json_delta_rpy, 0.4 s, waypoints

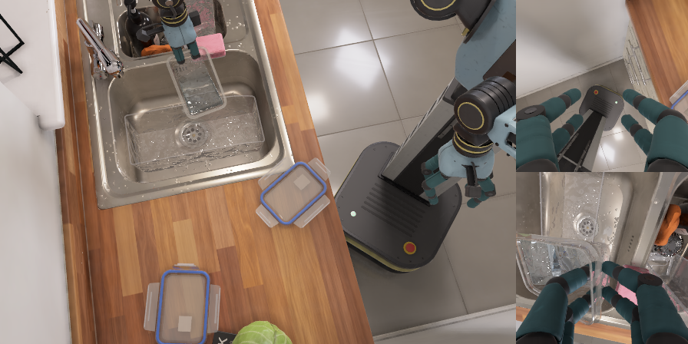R 253 -695 1011, 4 6 -100, -55 -83 -8, 0, tips 18 -6 131, 19 7 130, -19 7 130, -19 -7 131. L 292 -35 1163, 22 27 -94, 42 -89 -16, 49, tips 19 32 130, 19 -33 131, -19 -33 131, -19 33 131. Camera 681 -208 1972, -27 -17 -95, -54 84 0

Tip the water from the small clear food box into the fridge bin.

{"right": {"position": {"x": -8.6, "y": -19.6, "z": 0.0}, "rotation": {"roll": -2.5, "pitch": 1.5, "yaw": -0.7}, "thumb": {"thumb_x": 0.0, "thumb_y": 24.4, "thumb_z": -15.5}, "index": {"index_x": 0.0, "index_y": -33.0, "index_z": -24.3}, "middle": {"middle_x": 0.0, "middle_y": -33.1, "middle_z": -23.0}, "ring": {"ring_x": 0.0, "ring_y": 36.0, "ring_z": -28.0}}, "left": {"position": {"x": -0.1, "y": 0.3, "z": 0.0}, "grip": 0.45, "thumb": {"thumb_x": 0.0, "thumb_y": 0.1, "thumb_z": 0.0}, "index": {"index_x": 0.0, "index_y": -0.3, "index_z": 0.1}, "middle": {"middle_x": 0.0, "middle_y": 0.3, "middle_z": 0.2}, "ring": {"ring_x": 0.0, "ring_y": 0.4, "ring_z": 0.0}}}
